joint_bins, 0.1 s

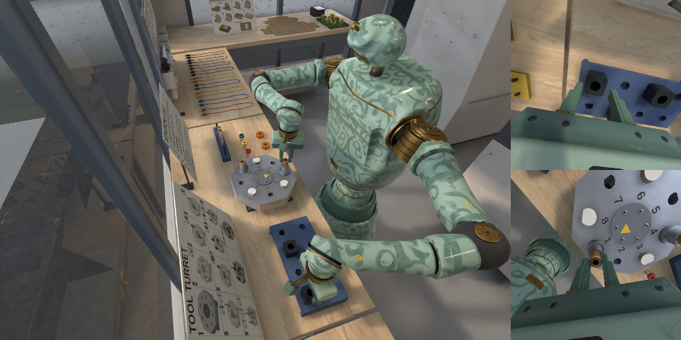R joints 96 15 -84 114 128 -120 70, 381 -6 949, 1 -1 -100, 94 -35 1, 22. L joints 109 73 -107 96 121 -97 52, 478 446 902, 0 0 -100, -1 -100 0, 48. Torso joints 269. Base. Camera 674 628 1621, -18 -66 -73, -96 29 -3

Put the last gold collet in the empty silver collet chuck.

125 128 127 128 124 129 127 1 128 128 128 128 128 128 128 111 128 128 128 128
